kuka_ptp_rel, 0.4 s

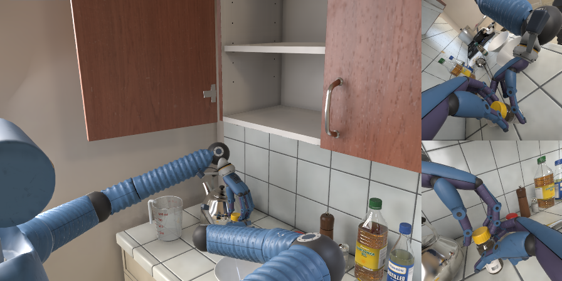R joints 92 -2 -110 86 -164 71 -4, 795 354 89, 56 70 -45, 80 -60 6, 47, tips 15 11 144, 23 73 142, 5 73 143, -10 36 58. L joints 69 47 -51 80 101 -88 -54, 802 354 137, -1 0 -100, -11 99 0, 42, tips 14 -13 145, 23 -69 143, 6 -69 142, -10 -63 138. Torso joints 405. Camera -31 -595 783, 59 76 -27, 79 -62 -3

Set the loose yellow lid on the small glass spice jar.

R: PTP_REL {A1 -0.04, A2 0.06, A3 -0.01, A4 -0.06, A5 -0.01, A6 -0.14, A7 0.01}
R: GRIP(31.9)
R: SET_middle({middle_x 0.9, middle_y 0.5, middle_z 1.0})
L: PTP_REL {A1 -1.55, A2 5.73, A3 -2.27, A4 12.60, A5 -20.54, A6 14.67, A7 45.73}
L: GRIP(59.3)
L: SET_thumb({thumb_x 0.6, thumb_y 9.4, thumb_z -2.1})
L: SET_index({index_x -1.0, index_y -10.7, index_z -0.9})
L: SET_middle({middle_x 0.0, middle_y -8.4, middle_z 0.0})
L: SET_ring({ring_x 0.0, ring_y -13.7, ring_z 0.1})
